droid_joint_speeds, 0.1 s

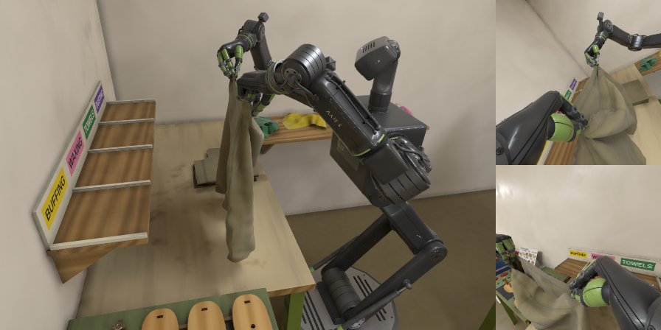R joints 100 50 -47 97 99 -72 55, 473 -134 521, 6 73 -68, 95 16 26, 0, tips 15 39 126, 24 49 125, 7 52 128, -10 43 56, -22 42 51. L joints 121 47 -74 73 130 -80 -23, 477 178 523, 15 -33 -93, -38 85 -36, 0, tips 14 -42 124, 24 -48 125, 6 -49 125, -10 -43 56, -22 -42 51. Torso joints 382. Base. Camera 659 944 844, -18 -83 -52, -98 21 1

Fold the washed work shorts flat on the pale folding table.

[0.00, 0.00, 0.00, 0.00, 0.00, 0.00, 0.00, 1.00, 0.000, 0.000, 0.000, 0.000, 0.000, 0.000, 0.000, 0.000, 0.000, 0.000, 0.000, 0.000, 0.000, 0.000, 0.000, 0.00, 0.00, 0.00, 0.00, 0.00, 0.00, 0.00, 1.00, 0.000, 0.000, 0.000, 0.000, 0.000, 0.000, 0.000, 0.000, 0.000, 0.000, 0.000, 0.000, 0.000, 0.000, 0.000, 0.000, 0.000, 0.000, 0.00]
